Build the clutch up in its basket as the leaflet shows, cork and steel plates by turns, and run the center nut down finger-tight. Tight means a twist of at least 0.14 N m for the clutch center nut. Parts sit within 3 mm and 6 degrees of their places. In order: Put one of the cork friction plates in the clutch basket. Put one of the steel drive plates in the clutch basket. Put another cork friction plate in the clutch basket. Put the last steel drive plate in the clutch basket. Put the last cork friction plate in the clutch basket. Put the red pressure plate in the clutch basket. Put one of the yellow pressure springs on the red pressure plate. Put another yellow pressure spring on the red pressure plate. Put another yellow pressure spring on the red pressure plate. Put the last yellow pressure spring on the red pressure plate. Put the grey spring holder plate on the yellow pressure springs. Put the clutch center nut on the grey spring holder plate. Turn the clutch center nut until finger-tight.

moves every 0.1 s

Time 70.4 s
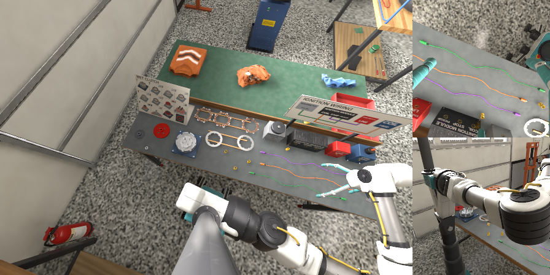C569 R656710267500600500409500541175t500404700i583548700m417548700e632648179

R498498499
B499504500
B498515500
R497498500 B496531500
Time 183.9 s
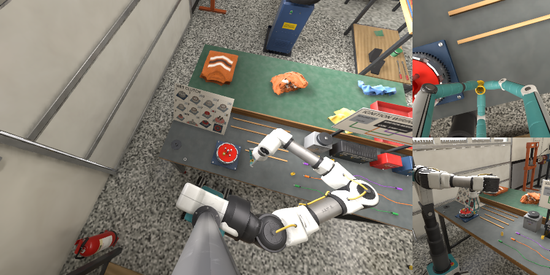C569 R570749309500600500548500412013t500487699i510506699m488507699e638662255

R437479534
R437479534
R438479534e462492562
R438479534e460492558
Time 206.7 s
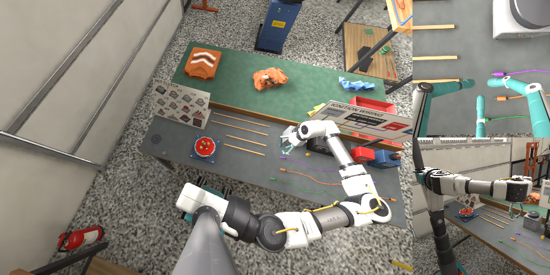C569 R623745326499600500567500425027t500480699i517510699m483509699e642660240

R576506497501508499500
R575505498501508499500
R575505498501508499500
R575506497500508499500
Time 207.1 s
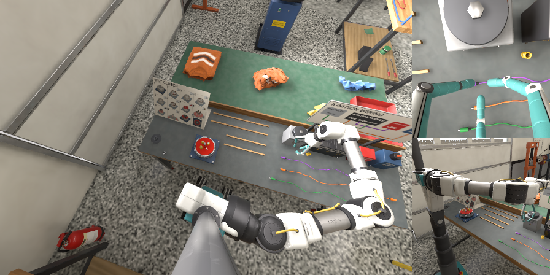C569 R649746326499600500559500419027t500480699i517510699m483509699e642659238

R575508497500509499500
R573513497500509499500
R568519498500508499500
R556527498500507499500
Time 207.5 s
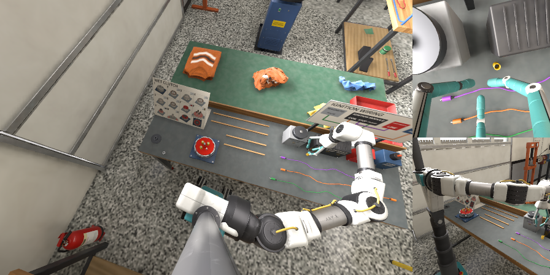C569 R672751325499600500552500414027t500481699i517510699m483509699e641661242

R543530498
R527530498501504498500
R514525498
R505516498
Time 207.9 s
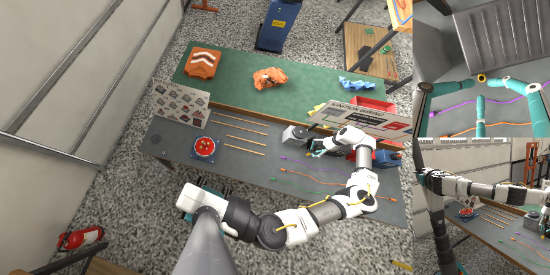C569 R681760325500600500548500412027t500480699i517510699m483509699e639666247

R501508499500500499500
hold
hold
hold
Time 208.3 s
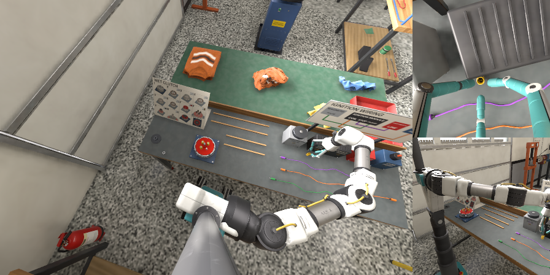C569 R681762325500600500548500412027t500480699i517510699m483509699e639667248

hold
hold
hold
R498497500
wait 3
R498498499
hold
hold
R498502499e497500505
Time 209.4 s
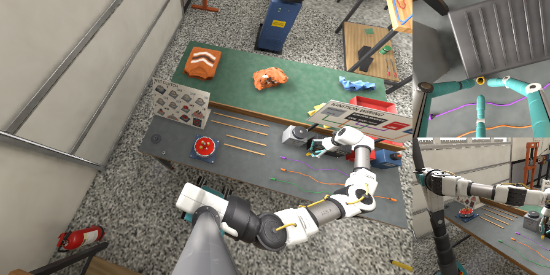C569 R681762325500600500548500412027t500480699i517510699m483509699e639667248

R498507499
R497515499
R497521499
R498524498
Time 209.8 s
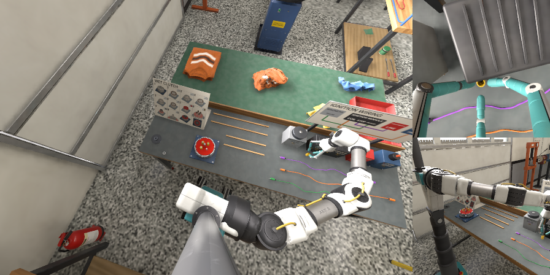C569 R681767325500600500548500412027t500480699i517510699m483509699e638670249

R498522499501500500500
R498517499
R498512499
hold
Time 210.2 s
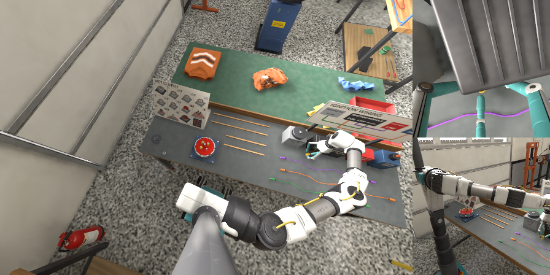C569 R681774325500600500548500412027t500480699i517510699m483509699e637673250

hold
hold
hold
R498493499
R498487499
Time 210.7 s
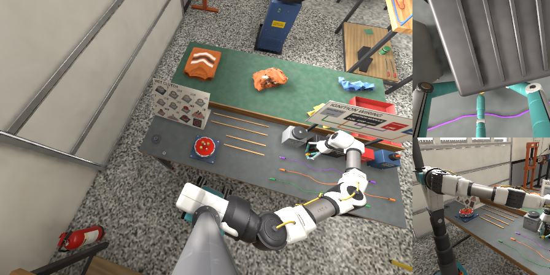C569 R681774325500600500548500412027t500480699i517510699m483509699e637673250

R498477499
R498470499
R498469500499500500500
R499474500
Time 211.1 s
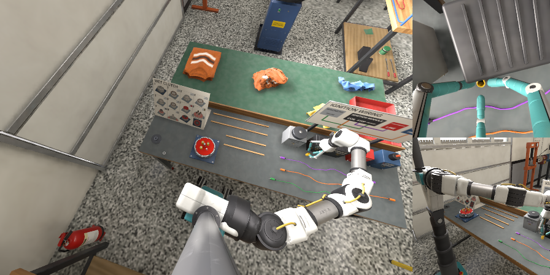C569 R681766325500600500548500412027t500480699i517510699m483509699e638670249

R498483500
hold
R498495499
hold
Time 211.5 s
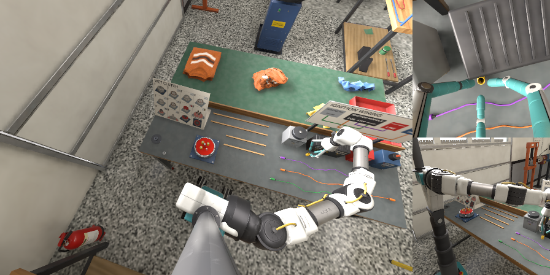C569 R681764325500600500548500412027t500480699i517510699m483509699e639668249

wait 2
R498502499
R498507499
R498515499
R499521499
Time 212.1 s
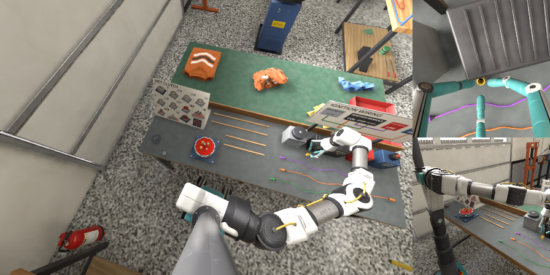C569 R681765325500600500548500412027t500480699i517510699m483509699e638669249

R498523499501500500500
R499521499
R498517499
R498511499
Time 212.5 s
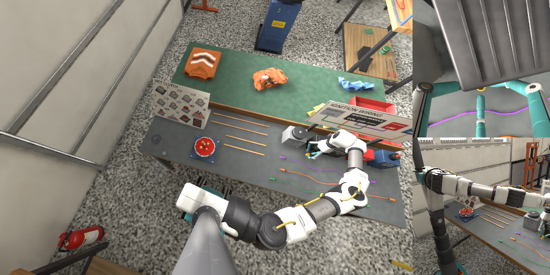C569 R681772325500600500548500412027t500480699i517510699m483509699e637673250

R498506499
hold
hold
hold
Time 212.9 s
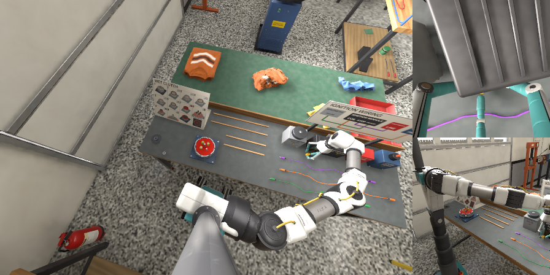C569 R681774325500600500548500412027t500480699i517510699m483509699e637674251

hold
R498493499
R498487499
R498477499
R498470499
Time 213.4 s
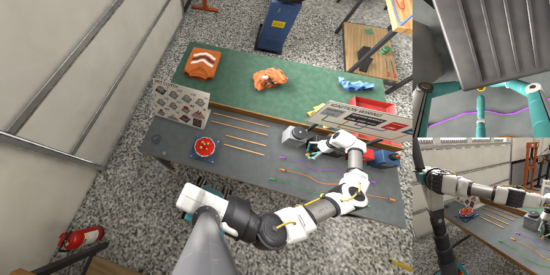C569 R681771325500600500548500412027t500481699i517510699m483509699e638672250

R498469499
R498474500
R498483499
hold
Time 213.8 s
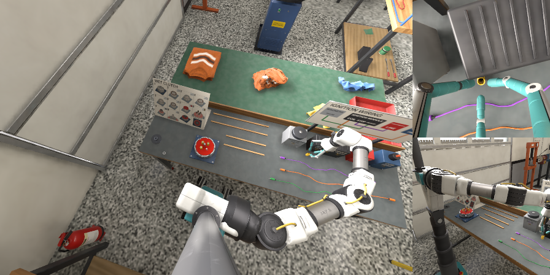C569 R681764325500600501548501412027t500480699i517510699m483509699e639669248

hold
R498497499
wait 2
R498502499499498499500
R498507499499497499500
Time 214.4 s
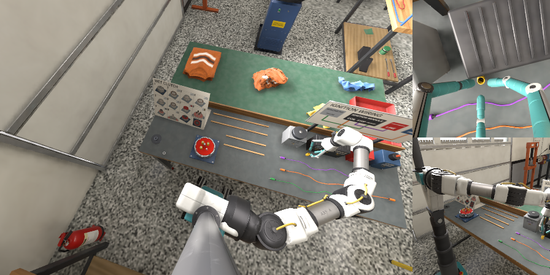C569 R681763325500600500548500412027t500480699i517510699m483509699e639668248

R498515499499495499500
R499521499500495500500
R499523499500494500500
R498522500500495500500
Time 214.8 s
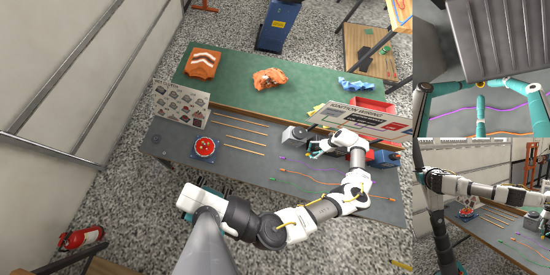C569 R681769325500600499553499415027t500480699i517510699m483509699e638671250

R498517500500496500500
R498511500
R498506499
hold
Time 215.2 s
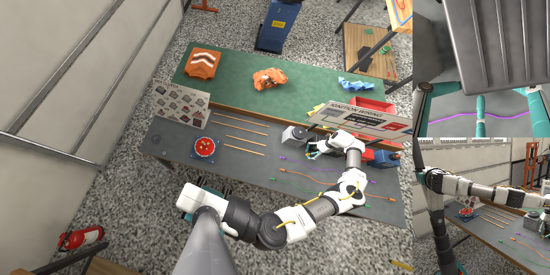C569 R681774325500600499556499417027t500480699i517510699m483509699e637674251

R498500499
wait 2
Rt500502500i498499500m502500500
Rt500504500i496498500m504499500
Ri496498500
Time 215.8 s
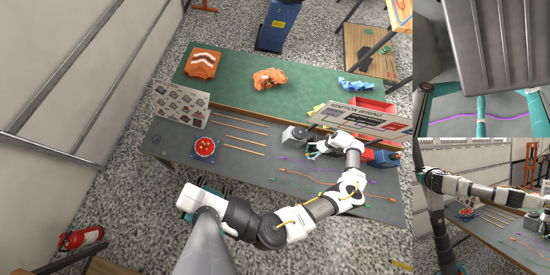C569 R681775325500600499556500417023t500483699i516509699m484509699e637674251

Rt500504500i496498500m503498500
Rt500504500i496498500m503498500
Ri496498500
Rt500499500i499499500m500499500
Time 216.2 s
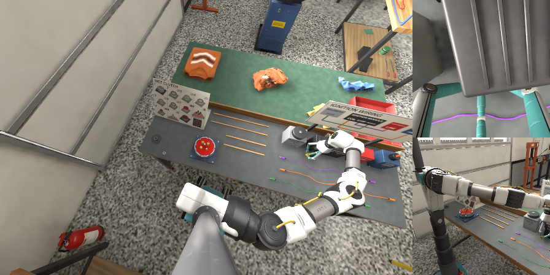C569 R681775325500600499556500417016t500486699i512507700m487508699e637674251

Rt500505498i493496497m507496497
Rt500510496i487492494m513492495
Rt500514495i483490492m517491493
hold
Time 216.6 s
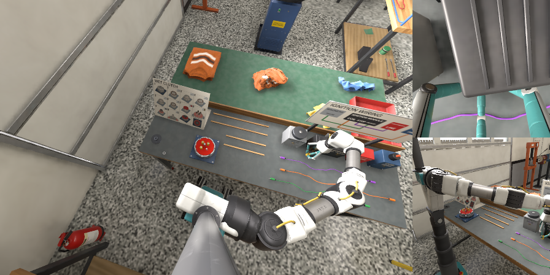C569 R681775325500600499556500417013t500487698i510507699m489507698e637674251

Ri485490494m515491494
hold
R498497499
R497494497
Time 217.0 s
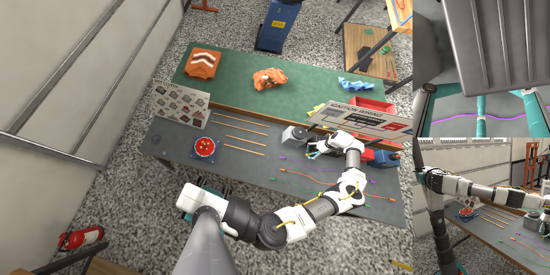C569 R681775325500600499556500417013t500487698i510507699m489507698e637674251

R495489494
R488483491
R479478488
R464476489
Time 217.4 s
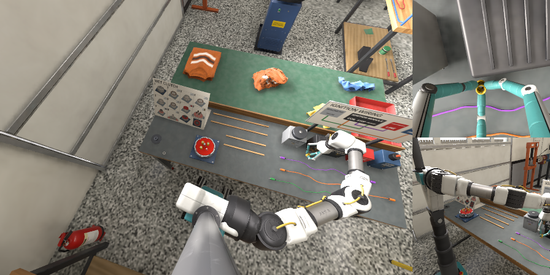C569 R678770323500600500556499417013t500487698i510507699m489507698e639671247

R450476491i486489494m514490494
R437479495
R429482498e505487483
R424485501500498500500
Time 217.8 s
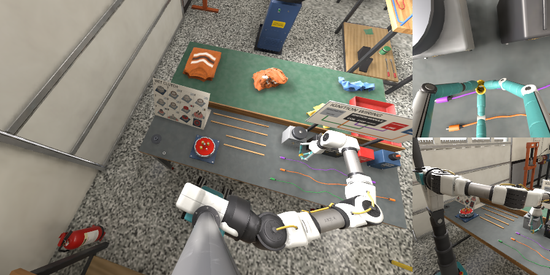C569 R660764322501600500556499417013t500487698i510506699m489507698e641667238

R422487503500496500500
R421488503500492501500
R421488503499489501500
R422488503500487501500
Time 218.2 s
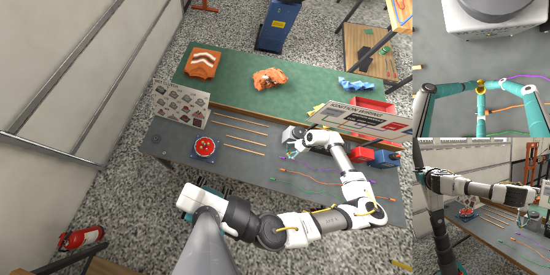C569 R637761323501600500562499422013t500487698i510506699m489507698e642664237

R422488503500487501500
R422489503500486501500
R422489503500486501500
R422489504499486500500i486488494m514490494e494500528
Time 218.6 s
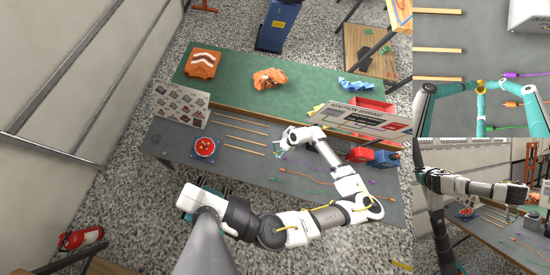C569 R614758324501600500573500432013t500487698i510506699m489507698e641664241

R422488504499486500500e493499531
R422488504500486500500e491500534
R422489503500486501500e488500538
R422489503500486501500
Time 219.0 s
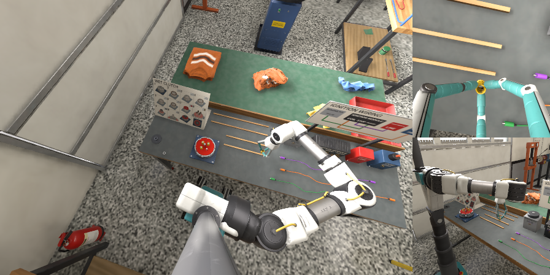C569 R591755325501600500582499443013t500487698i511506699m489507698e639665252

R422489503500486501500
R422489503500486501500
R422488503500486500500
R422488503500486500500
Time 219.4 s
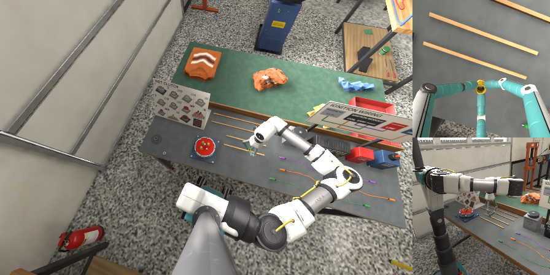C569 R568752327500600500590500456013t500487698i511506699m489507698e633665266

R421488503500486500500
R422489503500486500500
R422489503500486501500e459499553
R422489503500486501500
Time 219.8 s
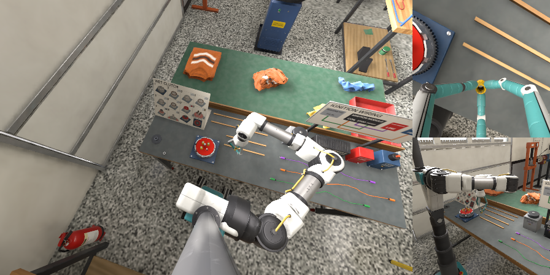C569 R545749328500600500595500469013t500487698i511506699m489507698e623666283

R422489503500487501500
R422489503500486500500t500512496i487487493m513489494
R423490504501486500500
R424492503501486500500
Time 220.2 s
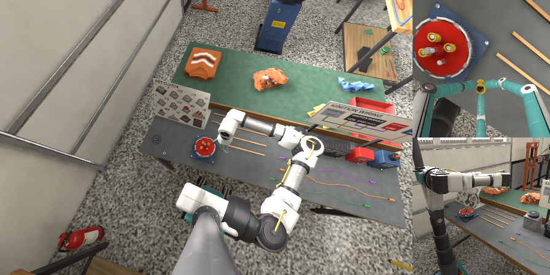C569 R522746329500600500599500484013t500486699i511505699m489506698e607665298

R429495503501487500500
R438500502500488501500
R449505501500491501500
R464510501500494501500
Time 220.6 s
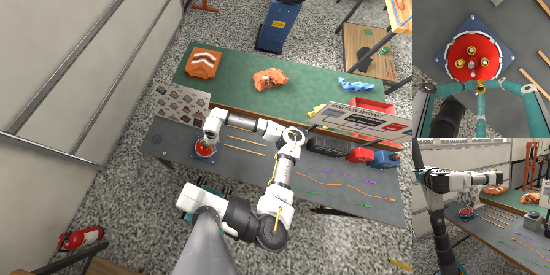C569 R506746330500600500600500494013t500486699i511505699m489506698e592666308

R477511500
R488509500
hold
R498502499501500500500
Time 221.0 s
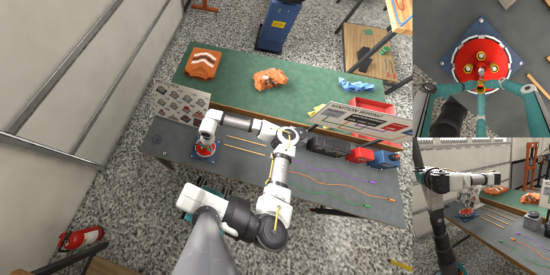C569 R500749330500600500600500497013t500486699i511505699m489506698e587668310

Ri487489494m512490495
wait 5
R499500500
hold
hold
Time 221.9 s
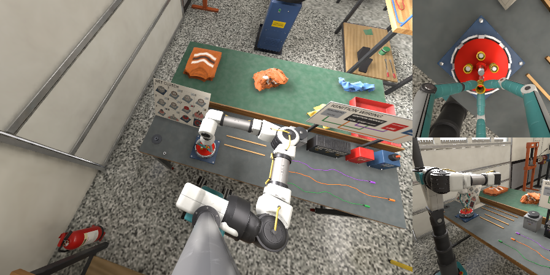C569 R501749330500600501600500497013t500486699i511505699m489506698e587669310

R499501500499500499500
R500503501
R500506500
R500509500
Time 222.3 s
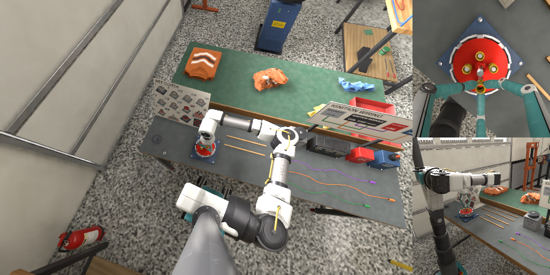C569 R501751330500600500600500497013t500486699i511505699m489506698e587669310

R499512499
R499515499
R498518500
R498518500
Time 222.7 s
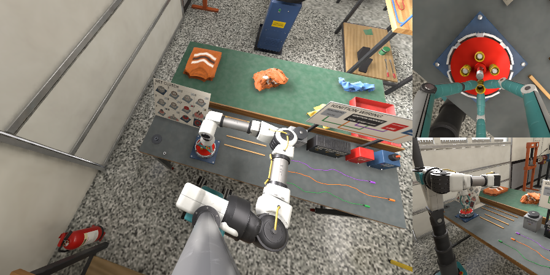C569 R501755330500600500600500497013t500486699i511505699m489506698e586671310

R499515500
R499511499t500514496m511489495
hold
hold
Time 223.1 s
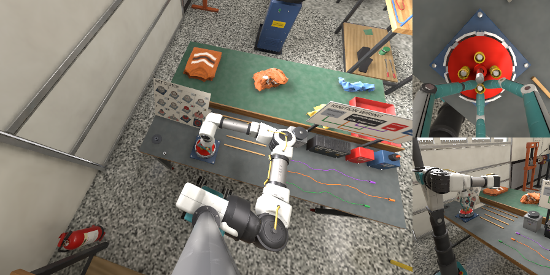C569 R501759330500600500600500497013t500485699i511505699m489505698e586673310

hold
hold
Rt500507498i494494498m506495498
Rt500499500i500500501m500500501
Ri501500500m499500500
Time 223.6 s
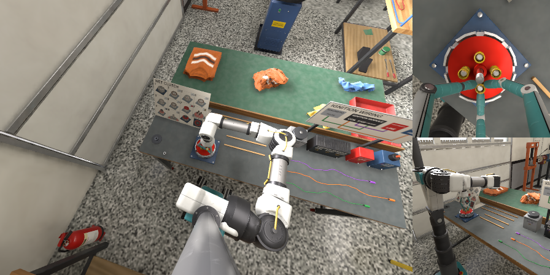C569 R501759330500600500600500497014t500485699i511506699m488506699e586674310

Rt500498500i501500500m499500500
Rt500498500i502501499m498501499
Rt500498500i502501500m498501500
R498500500t500498500i502501500m498501500
Ri503502500m498502500
Ri503503500m498502500
hold
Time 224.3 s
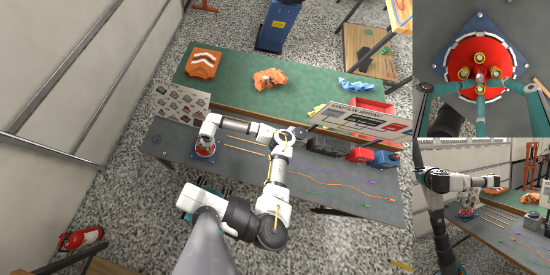C569 R501759330500600500600500497024t500481699i516508699m484508699e586674310

hold
R499499499
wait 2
R499494500m499501500
R499488500
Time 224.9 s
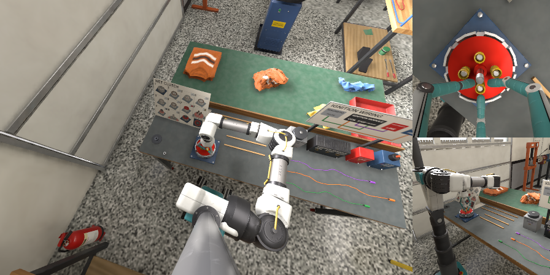C569 R501759330500600500600500497026t500481699i517510699m483509699e586674310

R499478500t500499500
R499470499
R499461499
R499456499
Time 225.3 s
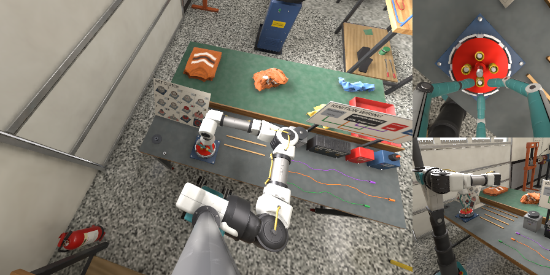C569 R501750330500600500600500497027t500480699i517510699m483510699e587670310

R498458499
R499464499
R499476499
R499486500
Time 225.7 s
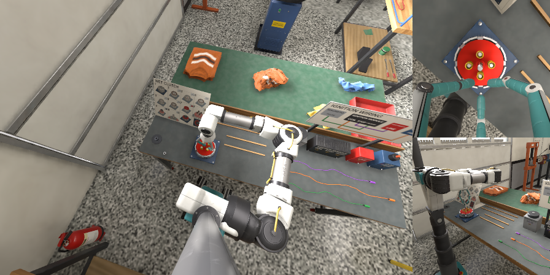C569 R501740330500600500600500497027t500480699i517510699m483510699e587663311

hold
hold
hold
hold
B499503500
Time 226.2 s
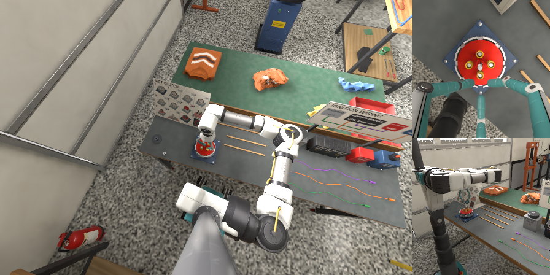C569 R501739330500600500600500497027t500480699i517510699m483510699e587663311

B496511500
B492522500
B487535500
B483546500
